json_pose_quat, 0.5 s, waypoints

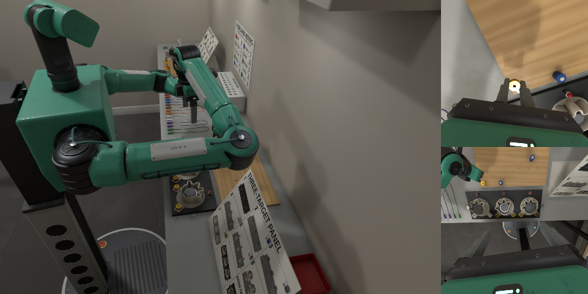R 424 30 368, 0 0 -100, 0 -100 0, 110. L 618 188 51, 0 0 -100, -66 -75 0, 22. Base. Camera 215 -825 900, 29 73 -62, 94 -34 3
{"right": {"position": [0.424, 0.030, 0.368], "rotation": [0.001, 1.000, 0.000, -0.001], "gripper": 0.110}, "left": {"position": [0.618, 0.188, 0.051], "rotation": [0.001, 0.935, -0.354, -0.001], "gripper": 0.022}, "base": [0.000, 0.000, 0.000]}

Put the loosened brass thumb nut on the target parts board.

{"right": {"position": [0.423, 0.031, 0.368], "rotation": [0.000, 1.000, 0.000, 0.000]}, "left": {"position": [0.617, 0.187, 0.011], "rotation": [0.001, 0.931, -0.365, -0.001], "gripper": 0.000}}
